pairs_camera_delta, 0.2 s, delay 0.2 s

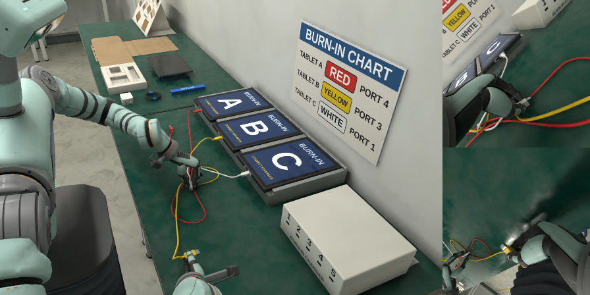R -69 246 804, -23 -56 80, 0 82 57, 2, tips 11 32 104, 15 47 105, 2 47 105. L -91 108 1067, 3 88 48, -96 16 -22, 2, tips 13 -32 104, 19 -46 105, 4 -48 106. Base. Camera 720, 0 -82 -58

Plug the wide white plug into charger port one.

R: position x=+0 y=+0 z=+0 rotation rx=-0.1 ry=+0.0 rz=+0.0 grip=-2 thumb thumb_x=+2 thumb_y=+24 thumb_z=-11 index index_x=+1 index_y=-18 index_z=-8 middle middle_x=+2 middle_y=-8 middle_z=-4 | L: position x=+0 y=+1 z=+0 rotation rx=-0.1 ry=-0.1 rz=+0.0 grip=-2 thumb thumb_x=+5 thumb_y=-33 thumb_z=-19 index index_x=-3 index_y=+22 index_z=-12 middle middle_x=+1 middle_y=+12 middle_z=-7 | base forward=+0 left=+0 turn_left=+0.0
